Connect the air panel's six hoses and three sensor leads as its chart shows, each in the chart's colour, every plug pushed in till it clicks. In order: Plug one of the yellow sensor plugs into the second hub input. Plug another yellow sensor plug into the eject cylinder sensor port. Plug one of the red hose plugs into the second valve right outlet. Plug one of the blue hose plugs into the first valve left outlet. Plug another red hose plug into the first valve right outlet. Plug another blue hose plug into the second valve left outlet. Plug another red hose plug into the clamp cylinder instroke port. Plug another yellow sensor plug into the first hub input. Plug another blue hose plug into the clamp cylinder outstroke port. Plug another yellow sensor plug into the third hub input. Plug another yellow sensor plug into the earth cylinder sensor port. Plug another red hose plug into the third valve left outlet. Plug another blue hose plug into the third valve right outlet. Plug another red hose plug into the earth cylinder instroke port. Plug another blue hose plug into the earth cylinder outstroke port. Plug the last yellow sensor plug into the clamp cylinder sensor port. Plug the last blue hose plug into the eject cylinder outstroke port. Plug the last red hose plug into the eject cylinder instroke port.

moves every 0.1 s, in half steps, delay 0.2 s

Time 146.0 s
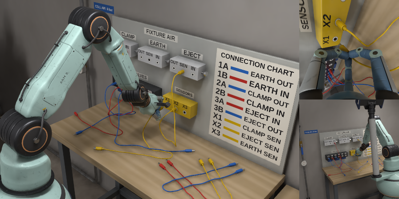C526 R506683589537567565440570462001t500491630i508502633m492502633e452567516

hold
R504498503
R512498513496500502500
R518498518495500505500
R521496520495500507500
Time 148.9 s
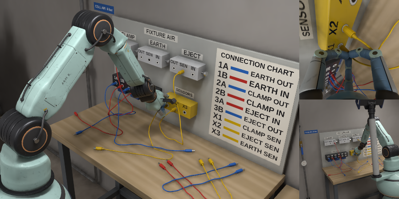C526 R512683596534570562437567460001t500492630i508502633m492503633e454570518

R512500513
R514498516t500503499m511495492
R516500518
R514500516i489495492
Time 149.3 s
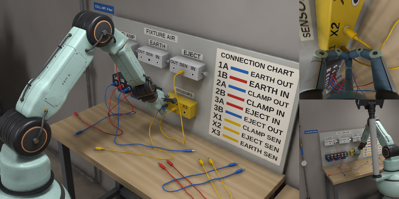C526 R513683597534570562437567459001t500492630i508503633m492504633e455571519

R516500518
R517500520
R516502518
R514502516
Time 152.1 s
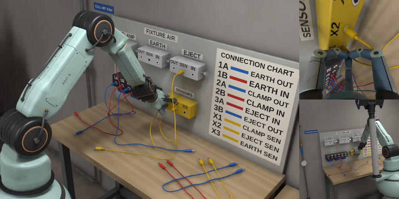C526 R512683596535570562437567460014t500483632i513507632m487507632e454570519

Rm498501500
hold
R490488483
R474470457498502500500
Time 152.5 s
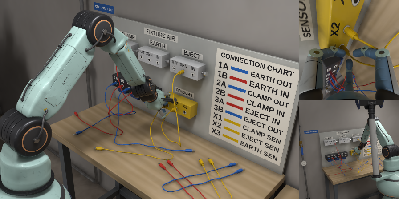C526 R512683596535570562437567460021t500481633i516509632m484509632e454570519

R459460433497504504500
R451460416495506511500
R453466401494508517500
R456472393490512519500
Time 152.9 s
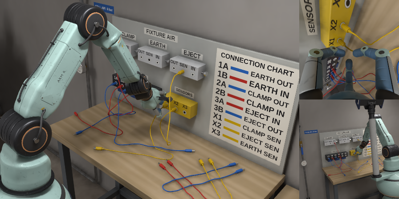C526 R503675581533573560433563461021t500481633i516509633m484509632e447560510

R463478384486518518500
R473486383484520514500
R485494381481522508500
R499504381480526505500
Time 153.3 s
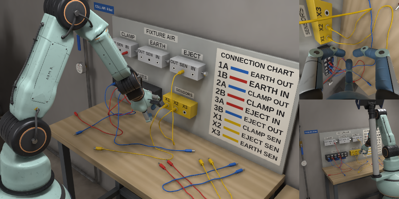C526 R497670555532582548422551465021t500481633i516509633m484509632e437549496

R515516383478528501500
R532526389474528499500
R550536399471526498500
R567546411469526496500
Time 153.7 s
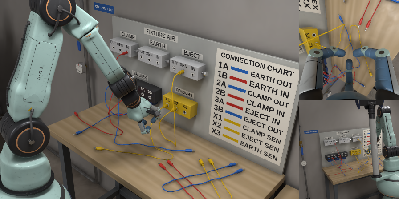C526 R501674531539588528415546473021t500481633i516509633m484509632e433546489

R582552431471524496500
R591558454473520493500
R596558476479518491500
R592556496484516486500
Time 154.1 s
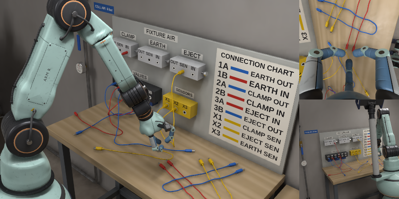C526 R516684517544590506413544478021t500481633i516509633m484509632e447553494

R582550514492512483500
R575544531500508482500
R566538542508506481500
R557536549514502482500
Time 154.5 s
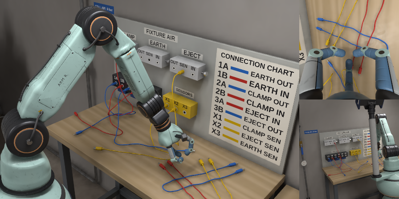C526 R536696520554584497416552483021t500481633i516509633m484509632e462566503

R544534559516500484500
R529530567517498488500
R505522572513498490500
R481514573
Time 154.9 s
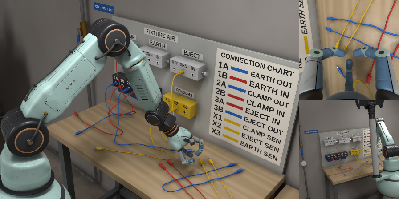C526 R544702531561579504421561489021t500481633i516509633m484509632e468576509

R463510575503500496500
R453508573
R448508569
R448506567
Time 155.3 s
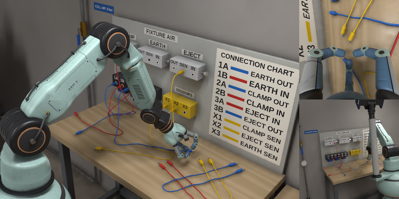C526 R537704547563577507424564491021t500481633i516509633m484509632e465579518

R462504549
R483500524
hold
hold
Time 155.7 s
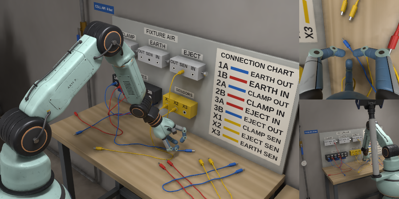C526 R529705557564577507424564491021t500481633i516509633m484509632e460580524

hold
hold
hold
hold
R504504499
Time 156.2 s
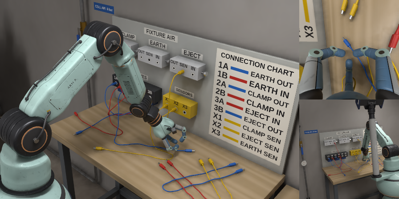C526 R529705557563577507424564491021t500481633i516509633m484509632e460580523

R518516502
R533530506500502502500
R535534506
R529530504500502500500
R516526500
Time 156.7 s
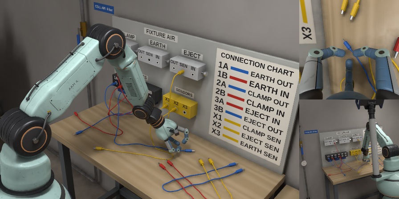C526 R534709558563578506423563492021t500481633i516509633m484509632e464586525

R508524499
R504512501
Rt500505500i496499500m504499501
hold
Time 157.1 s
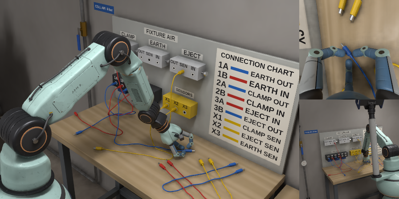C526 R537714558563577506423563492020t500481633i516508632m484508631e467589525

Rt500505500
R502508500t500504500i496499501m504499501
Rt500504500i496499501m505499501
Rt500504500i496499501m505499500
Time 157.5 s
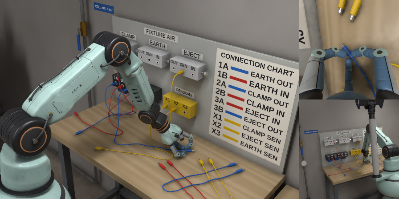C526 R537714558563578506423563492012t500486633i513506632m487505632e467589525

Rt500499500i495499500m505499500
Rt500500499i498501499m502500499
Rt500503498i495499497m505498497
Rt500505498i494499496m506499496
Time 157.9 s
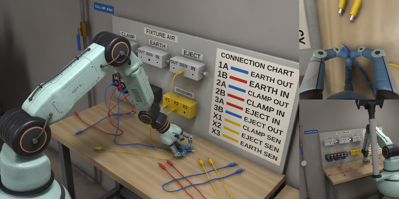C526 R537714558563577506423563492007t500487633i511504633m490504633e467589526

hold
hold
R500504502t500503499
Rm506498496
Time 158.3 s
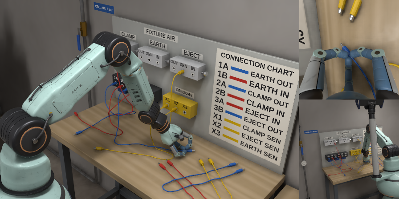C526 R537714558563577506423563492006t500489632i511504633m490504633e467589526

R500500500
R500494500
R500486502
R500468500t500502499i494498496m507497495
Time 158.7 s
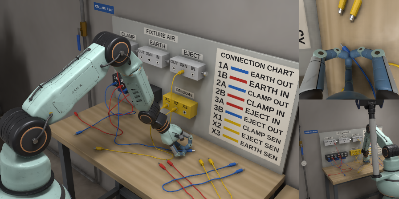C526 R537714558563577506423563492005t500490631i510505632m490504633e466589525

R500456500t500503499i493497496m508497495
R500468500
Rt500502499
R500500500t500502499i493497496
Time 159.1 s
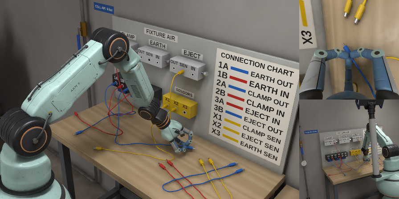C526 R537707558563577506423563492002t500492631i510504632m491503633e464584523

hold
hold
R480462486m508498495
R458424473
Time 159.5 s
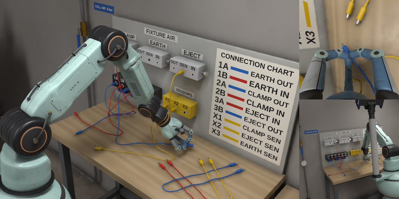C526 R537706558563577506423563492002t500492631i509504632m491503633e464584523

R439406462t500503499i492497495m509497495
R430410455t500503498i491497494m509497493
R431412452t500504498i490496494m510496493
R433410450i490496493m511496492
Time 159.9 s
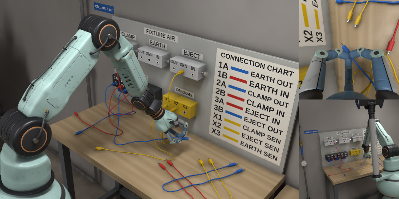C526 R528691552563577506423564492002t500492631i509504633m491503633e453566514

R447406450500500500500
R464400452
R480394456498498500500
R491388463498494498500
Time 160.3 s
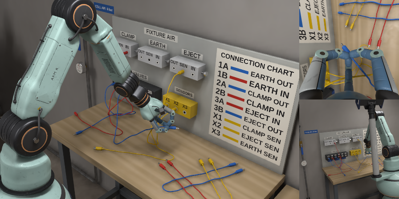C526 R514668540564577507424564492001t500493631i509504633m491503633e437551499

R490384471498492498500
R482386482498490496500
R466390500497488494500
R449396515495484495500
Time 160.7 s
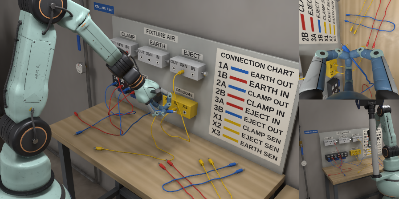C526 R512647534564576509425565488001t500493631i509504633m491503633e420542482

R432410533495482495500
R418428549497480494500
R408448566497478494500
R405468579495478493500
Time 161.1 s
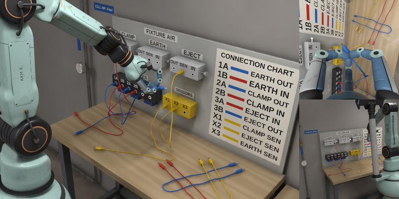C526 R500626539567573515430568478001t500493631i509504633m491503633e408540468

R404486587497478492500
R405496591497480494500
R405506595497480494500
R408516599497480494500
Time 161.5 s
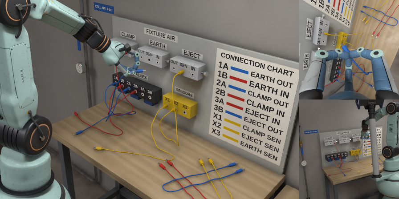C526 R477619558567569525440571464001t500493631i509504633m492503633e412540467

R410520600499480494500
R412522602499480494500
R416524603499482496500
R419528607498482496500
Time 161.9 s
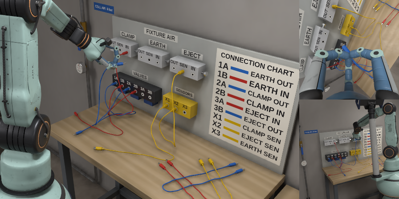C526 R458623579567567533449573454001t500493631i509504633m492503633e415542481

R423530609497482494500
R427530610499482494500
R434530611499482494500
R440530615499482494500
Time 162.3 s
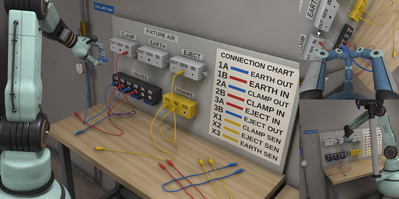C526 R441629602565565539458574447001t500493631i509504633m492503633e412547502

R451526617499482496500
R463522620501484496500
R486516613501488496500
R507510602501490496500
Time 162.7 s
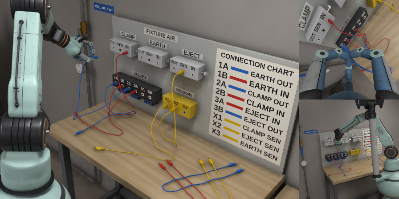C526 R431633624563564544466574442001t500493631i509504633m492503633e407557521

R531504587502492498500
R546500573
R553500564
R550502556
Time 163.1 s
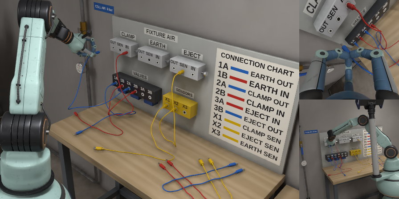C526 R436635646561563548471574439001t500493631i509504633m492503633e408567534

R533502534
hold
Ri491496494m510496493
Rt500502499i492497495m508497494
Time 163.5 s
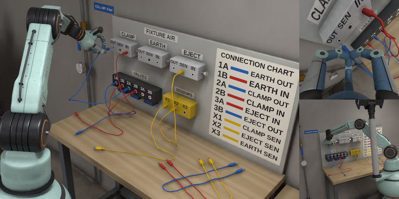C526 R442635654561563548471574439001t500493631i509504633m492503633e410573539

hold
R504498503500502500500
R507494507500504500500
R507496505
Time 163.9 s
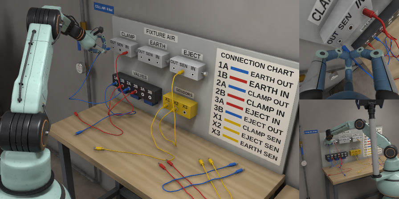C526 R443635654561563548471575440001t500493631i509504633m492503633e410573540

hold
hold
hold
hold
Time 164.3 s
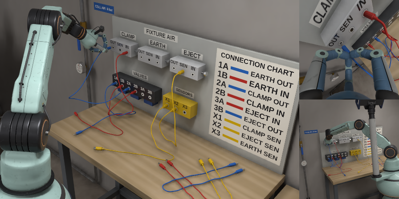C526 R444634654562563548470575440001t500493631i509504633m492503633e410574540

hold
hold
hold
R502502502
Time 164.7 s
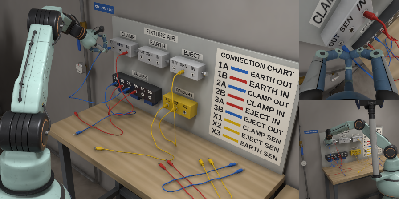C526 R444634654562563548470575440001t500493631i509504633m492503633e410574540

R505504505
R505506507
R503506508
R503502506
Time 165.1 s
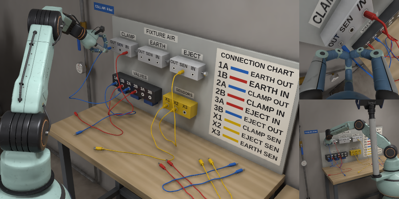C526 R444635655562563547470575440001t500493631i509504633m492503633e410575541

R504500503
R504498501
hold
R500500502
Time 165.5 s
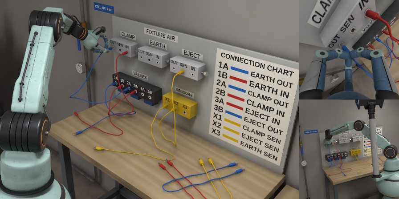C526 R445635656562563547470575440001t500493631i509504633m492503633e410576542

hold
hold
R502500504
R507498505
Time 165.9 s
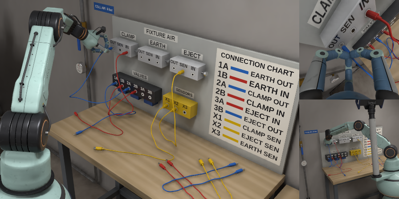C526 R445635656562563547470575440001t500493631i509504633m492503633e410576542

R509498509t500503499m509496494
R512500513t500503498i491496493m510496493
R514502514t500504498i490495493m511495493
R516500514m511494492
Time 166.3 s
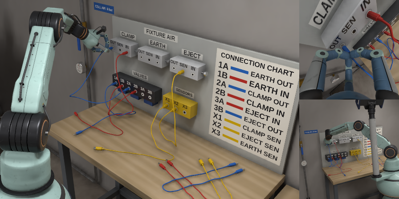C526 R446635657562563547470575440001t500493631i509504633m492504633e411577543

R518502514
R518502516t500503498
R516502516
R518502516
